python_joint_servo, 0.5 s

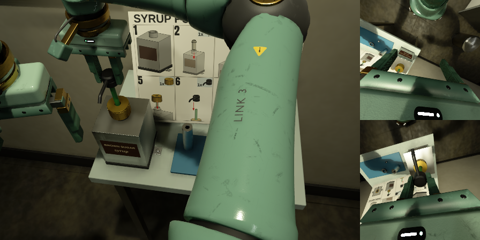R joints 109 26 -99 86 134 -106 107, 527 -123 272, 0 0 -100, 26 96 0, 31. L joints 125 7 -96 105 -92 97 -115, 347 -39 337, 0 0 -100, 0 100 0, 110. Torso joints 334. Camera 74 -244 696, 61 -2 -79, -10 -99 -6
right.servo_j([1.899, 0.459, -1.721, 1.499, 2.342, -1.848, 1.875])
right.gripper.move(0.031)
left.servo_j([2.190, 0.116, -1.683, 1.827, -1.614, 1.688, -2.010])
left.gripper.move(0.110)
torso.move(0.334)

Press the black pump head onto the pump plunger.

right.servo_j([1.892, 0.455, -1.722, 1.501, 2.333, -1.840, 1.877])
right.gripper.move(0.000)
